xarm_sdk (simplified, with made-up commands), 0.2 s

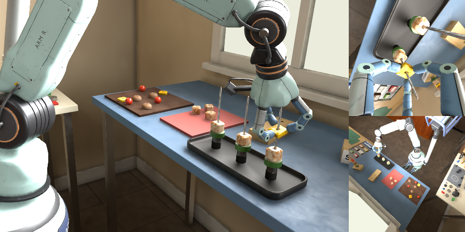R 516 -165 129, 33 15 -93, 86 37 36, 32, tips 0 -23 132, 18 12 131, -22 15 132. Base. Camera 108 -740 405, 26 90 -35, 96 -27 3
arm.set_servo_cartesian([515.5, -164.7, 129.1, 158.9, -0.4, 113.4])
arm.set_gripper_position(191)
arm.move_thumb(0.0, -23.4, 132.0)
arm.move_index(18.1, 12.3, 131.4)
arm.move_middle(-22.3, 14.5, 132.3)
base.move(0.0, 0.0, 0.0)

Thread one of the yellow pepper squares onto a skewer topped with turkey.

arm.set_servo_cartesian([515.0, -164.9, 109.7, 152.2, -0.6, 112.9])
arm.set_gripper_position(104)
arm.move_thumb(0.0, -22.2, 131.8)
arm.move_index(8.9, 9.5, 126.2)
arm.move_middle(-10.0, 10.1, 126.0)
